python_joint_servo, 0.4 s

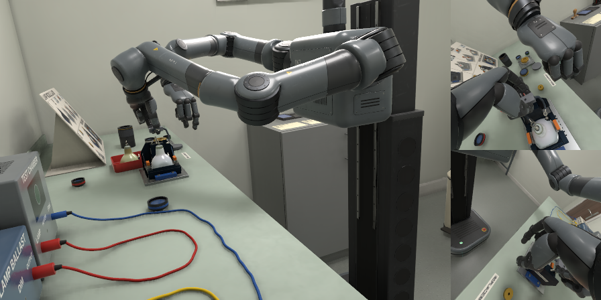R joints 83 88 -74 117 137 -68 -63, 463 -180 123, 0 0 -100, -23 97 0, 17, tips 17 23 123, 26 69 125, 6 44 74, -13 40 67. L joints 75 15 -42 70 90 -82 -21, 569 -140 134, -21 -3 -98, -6 100 -2, 15, tips 17 -31 123, 25 -62 125, 6 -62 124, -14 -43 56. Torso joints 579. Base. Camera 637 889 322, -25 -93 -26, -95 28 -10
right.servo_j([1.449, 1.533, -1.288, 2.047, 2.384, -1.186, -1.105])
right.gripper.move(0.017)
right.move_thumb(0.017, 0.023, 0.123)
right.move_index(0.026, 0.069, 0.125)
right.move_middle(0.006, 0.044, 0.074)
right.move_ring(-0.013, 0.040, 0.067)
left.servo_j([1.306, 0.271, -0.728, 1.228, 1.571, -1.439, -0.363])
left.gripper.move(0.015)
left.move_thumb(0.017, -0.031, 0.123)
left.move_index(0.025, -0.062, 0.125)
left.move_middle(0.006, -0.062, 0.124)
left.move_ring(-0.014, -0.043, 0.056)
torso.move(0.579)
base.move(0.000, 0.000, 0.000)

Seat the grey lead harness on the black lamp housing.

right.servo_j([1.449, 1.533, -1.287, 2.047, 2.385, -1.186, -1.106])
right.move_index(0.026, 0.070, 0.125)
right.move_ring(-0.013, 0.040, 0.068)
left.servo_j([1.301, 0.254, -0.736, 1.192, 1.565, -1.428, -0.390])
left.gripper.move(0.001)
left.move_thumb(0.019, -0.050, 0.117)
left.move_index(0.024, -0.051, 0.122)
left.move_middle(0.006, -0.053, 0.121)
left.move_ring(-0.013, -0.043, 0.056)
